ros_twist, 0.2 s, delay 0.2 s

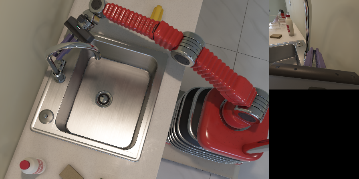R 882 42 1048, 45 81 -36, 87 -50 -4, 11. Camera 488 439 2299, 3 -27 -96, -96 -28 5

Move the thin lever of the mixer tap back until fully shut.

twist: {linear: {x: -0.019, y: 0.006, z: -0.007}, angular: {x: -0.02, y: -0.13, z: 0.09}}
gripper: {position: 0.001}
